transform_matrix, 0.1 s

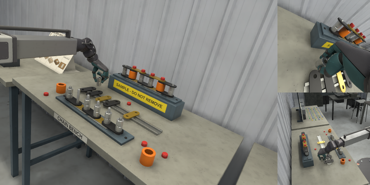R 892 187 917, 0 0 -100, 87 -49 0, 21, tips 15 25 122, 24 61 123, 6 62 123, -8 28 67, -16 30 58. Base. Camera 178 -720 1311, 73 60 -35, 68 -71 21
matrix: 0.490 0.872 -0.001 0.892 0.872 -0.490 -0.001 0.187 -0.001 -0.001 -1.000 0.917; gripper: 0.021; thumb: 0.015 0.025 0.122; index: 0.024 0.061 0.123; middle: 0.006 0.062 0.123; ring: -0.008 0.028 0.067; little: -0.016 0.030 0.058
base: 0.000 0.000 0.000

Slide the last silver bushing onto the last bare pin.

matrix: 0.436 0.900 -0.001 0.849 0.900 -0.436 -0.001 0.158 -0.002 -0.001 -1.000 0.939; gripper: 0.006; thumb: 0.017 0.044 0.115; index: 0.022 0.052 0.121; middle: 0.005 0.053 0.119; ring: -0.008 0.028 0.064; little: -0.016 0.031 0.058
